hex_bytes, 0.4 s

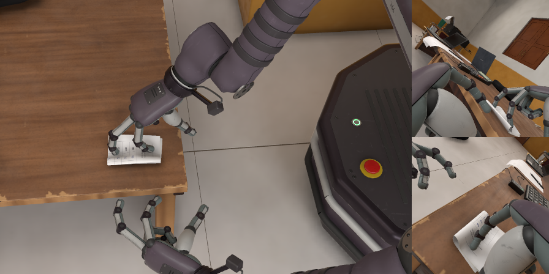R -35 1090 762, 0 100 -1, -93 0 -37, 108, tips 16 -37 131, 21 52 140, 5 121 140, -8 24 71, -22 27 64. L -13 1085 619, -13 9 99, 96 25 10, 109, tips 16 37 131, 21 -53 141, 4 -120 140, -8 -24 71, -21 -27 64. Camera 1400, 5 81 58, 100 -6 0

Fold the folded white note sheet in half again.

8608156C17CC7EB7F40E78008008008008008008008008008008008008008008008008007FF8008008000B5800800800800800800800800800800800800800800800
